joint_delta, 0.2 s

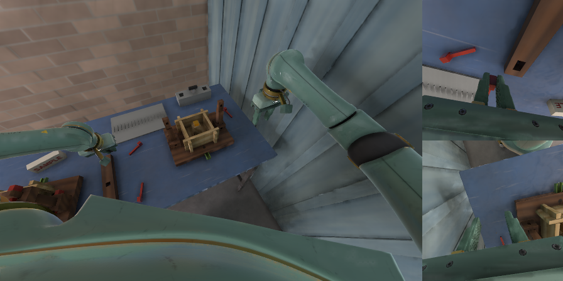R joints 67 19 -58 82 109 -133 66, 521 -119 196, 0 0 -100, -57 82 0, 45. L joints 46 88 -82 113 59 -58 101, 344 500 71, 27 22 -94, -62 79 0, 13. Torso joints 391. Base. Camera 117 12 615, 54 9 -84, 17 -99 0

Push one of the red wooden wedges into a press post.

R500500500500499500499500 L496477510597486390619487 B500500500
